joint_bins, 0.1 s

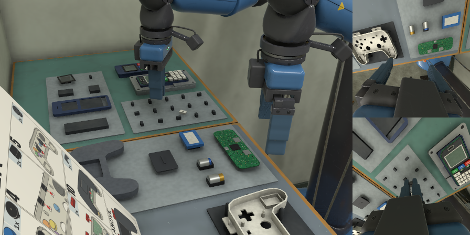R joints -1 7 96 0 -102 54, 480 -206 43, 0 0 -100, -80 -61 0, 9. L joints -14 13 100 0 -113 -31, 494 116 110, 0 0 -100, -71 -71 0, 94. Torso joints 777. Camera 959 420 448, -56 -65 -51, -76 65 1

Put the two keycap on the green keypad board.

130 126 131 127 126 139 22 128 128 128 128 128 128 255 128
